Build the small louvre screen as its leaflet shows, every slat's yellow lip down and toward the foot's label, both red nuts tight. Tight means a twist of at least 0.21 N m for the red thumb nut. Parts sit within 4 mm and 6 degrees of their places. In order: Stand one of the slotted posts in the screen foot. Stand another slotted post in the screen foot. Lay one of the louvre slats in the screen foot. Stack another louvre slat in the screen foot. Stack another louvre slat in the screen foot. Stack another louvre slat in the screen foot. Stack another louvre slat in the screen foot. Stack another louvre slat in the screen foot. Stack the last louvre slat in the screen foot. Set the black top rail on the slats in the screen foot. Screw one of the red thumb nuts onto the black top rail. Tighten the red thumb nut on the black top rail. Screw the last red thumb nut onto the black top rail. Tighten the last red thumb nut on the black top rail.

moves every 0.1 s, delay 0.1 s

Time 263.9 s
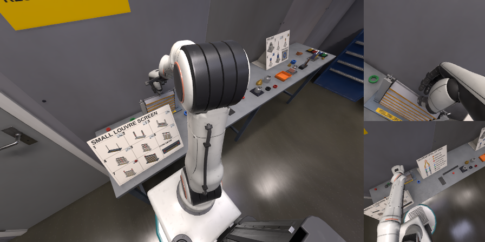C552 R460639419496599511446489584014t521549676i534584678m509584678r486559587l470556578e510534297 E466552

Rr500500503l500500504
Rl500500502
Rr500499502l500499502
Rr500499502l501499501
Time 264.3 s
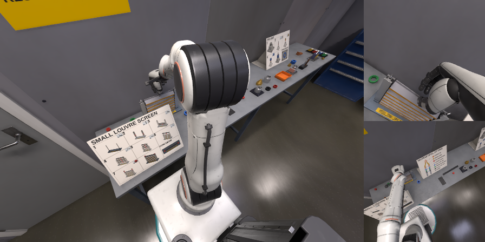C552 R460639419496599511446489584016t521548676i534585678m509585678r486558592l469556584e510534297 E466552

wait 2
R500500500
R501501500
R501503500499500501500
R502504500498500502500
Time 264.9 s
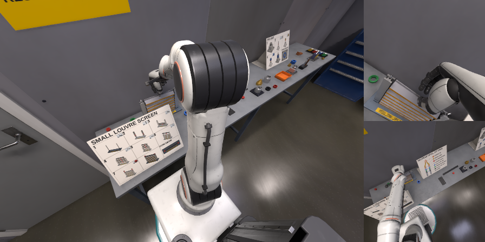C552 R460639419496599511446489584016t521548676i534585678m509585678r486557593l470555585e509534297 E466552

R503506501498499502500
R503506501498499503500
R502506501498500503500
R502505500498500502500
